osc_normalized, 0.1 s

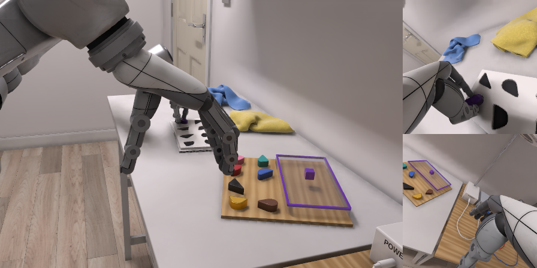R 503 -328 1023, 0 0 -100, 100 0 0, 104, tips 9 -10 133, 25 112 135, 7 113 135, -11 113 131. L 575 387 830, 2 4 -100, -54 -84 -4, 10, tips 16 -33 133, 17 -69 135, 7 -49 68, -11 -47 60. Base. Camera 469 -774 1235, 14 92 -37, 99 -14 2

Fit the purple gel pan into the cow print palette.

[0.000, 0.000, 0.000, 0.000, 0.000, 0.000, -1.00, 0.000, 0.000, 0.000, 0.000, 0.000, 0.000, 0.000, 0.000, 0.000, 0.000, 0.000, 0.000, -0.003, -0.006, 0.031, 0.000, 0.000, 0.000, 0.61, 0.002, 0.006, 0.000, 0.000, 0.000, 0.000, 0.000, 0.015, 0.010, 0.000, 0.005, 0.009, 0.000, 0.000, 0.000]
